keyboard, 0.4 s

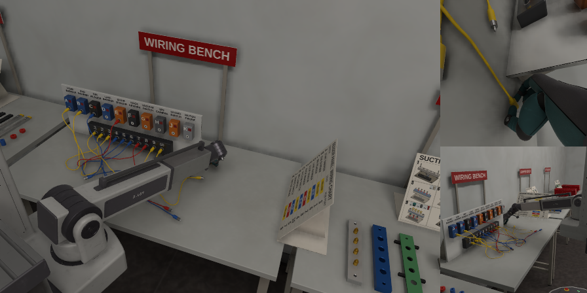R 28 1048 1316, 35 88 32, -67 0 74, 0, tips 18 36 103, 19 60 103, 7 33 78, -8 29 71, -16 31 62. Base. Camera 1047, 4 58 81, 100 -6 0

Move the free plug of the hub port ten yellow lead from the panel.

> a1 r5 s1 middle 0 -1 -4 ring 0 -1 -3 little -1 0 -1
